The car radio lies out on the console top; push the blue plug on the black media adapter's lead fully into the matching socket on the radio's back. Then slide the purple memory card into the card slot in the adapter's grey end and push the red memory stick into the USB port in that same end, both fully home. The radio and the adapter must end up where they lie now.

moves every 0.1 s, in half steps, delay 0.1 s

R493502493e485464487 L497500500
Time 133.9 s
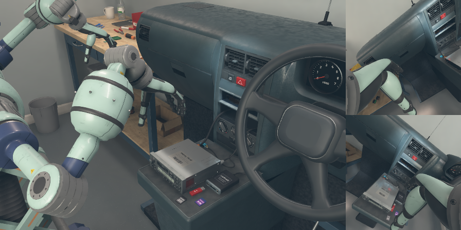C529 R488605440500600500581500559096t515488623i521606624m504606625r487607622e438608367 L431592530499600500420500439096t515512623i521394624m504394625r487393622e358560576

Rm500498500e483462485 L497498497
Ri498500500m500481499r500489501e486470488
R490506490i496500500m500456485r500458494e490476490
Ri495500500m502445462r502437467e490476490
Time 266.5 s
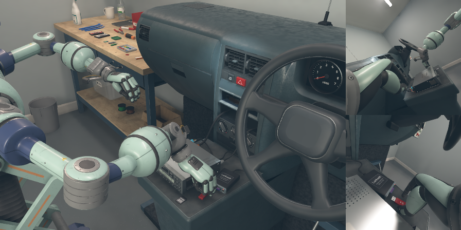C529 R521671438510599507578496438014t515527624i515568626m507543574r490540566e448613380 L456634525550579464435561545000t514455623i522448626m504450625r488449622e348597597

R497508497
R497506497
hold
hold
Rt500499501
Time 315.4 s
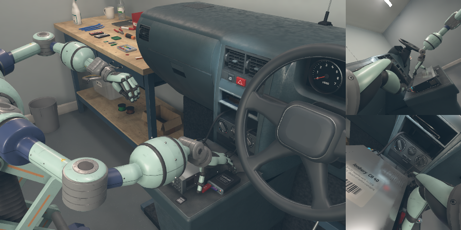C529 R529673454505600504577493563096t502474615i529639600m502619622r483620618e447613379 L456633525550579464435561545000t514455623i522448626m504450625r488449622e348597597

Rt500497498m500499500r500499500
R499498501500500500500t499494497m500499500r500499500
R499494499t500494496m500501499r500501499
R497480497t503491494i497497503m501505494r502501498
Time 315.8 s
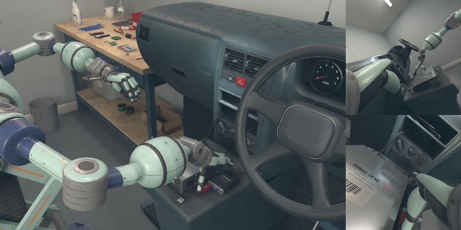C529 R529673454505600504577494563096t502474615i529639600m502620621r482621617e447613379 L456634525550579464435561545000t514455623i522448626m504450625r488449622e348597597

R497466497t510488491i495494505m502506493r503508490
R496452496t507492493i494494505m502507491r504509489
R493444493t505495495i496495504m501507492r503507492
R488438487t502499498r502504495
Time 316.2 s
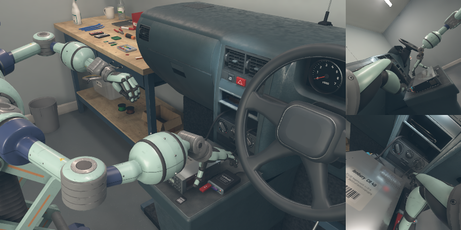C529 R529667454505600504577494563096t510464608i524633604m504626613r485627609e447612378 L456634525550579464435561545000t514455623i522448626m504450625r488449622e348597597

R478438480t501500499i499498501
R470438471t501501500m500500499
R463440464t501501500
R462444462t503500500
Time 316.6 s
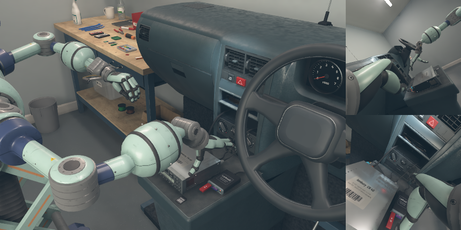C529 R524652448505600504577493563096t512463606i522630607m504631608r487631604e441606371 L456634525550579464435561545000t514455623i522448626m504450625r488449622e348596597

R464450465
R472462474t502500500
R482472481
R490486490
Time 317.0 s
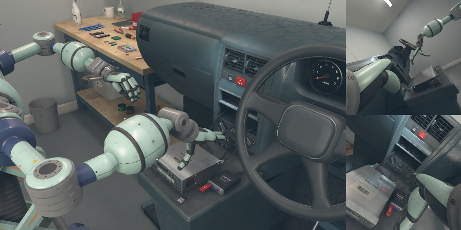C529 R517642442505600504577493563096t515463606i522630607m504630608r487631604e435603365 L456633525550579464435561545000t514455623i522448626m504450625r488449622e348596597

R496496496
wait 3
Li499506498m500501499
Lt501506501i500497500m500493501r499492501
Lt501523502i501481501m500480502r499479502
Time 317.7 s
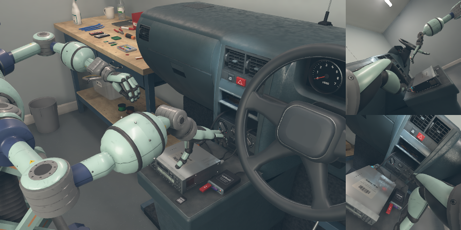C529 R517641441505600504577494563096t515463606i522630607m504630608r487631604e435603365 L456633525550579464435561545000t514455623i522448626m504450625r488449622e348597597

Lt501530502i500470500m499469501r500468500
Lt500529501i499477500m500478500r501476499
Lt500517499i499484498m500487498
Lm501493499r500495499
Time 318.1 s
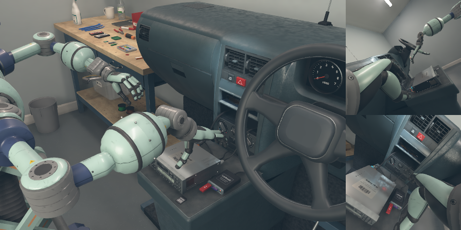C529 R517641441505600504577494563096t515463606i522630607m504630608r487631604e435603365 L456634525550579464435561545050t515486625i522421626m504421626r487418622e348597597

hold
hold
Lm500499500
hold
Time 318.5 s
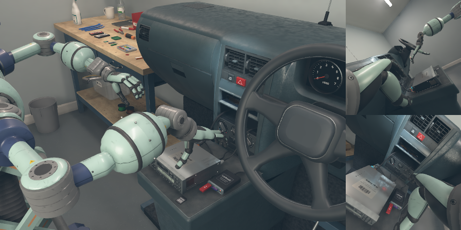C529 R517641441505600504577494563096t515463606i522630607m504630608r487631604e435603365 L456634525550579464435561545060t515490624i521416625m504416625r487415622e348597597

hold
hold
hold
hold
